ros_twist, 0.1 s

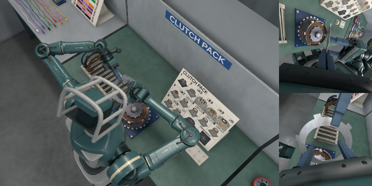R 292 174 1107, -5 70 -71, 84 41 35, 72. L 292 234 1151, 4 -70 -71, 5 -71 70, 2. Base. Camera -36 -442 2328, 27 40 -88, 82 -58 -1

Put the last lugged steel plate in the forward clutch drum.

right_twist: {linear: {x: -0.002, y: 0.008, z: -0.005}, angular: {x: 0.00, y: 0.00, z: 0.00}}
right_gripper: {position: 0.072}
left_twist: {linear: {x: 0.000, y: 0.000, z: 0.000}, angular: {x: 0.00, y: 0.00, z: 0.00}}
left_gripper: {position: 0.000}
cmd_vel: {linear: {x: 0.000, y: 0.000}, angular: {z: 0.00}}
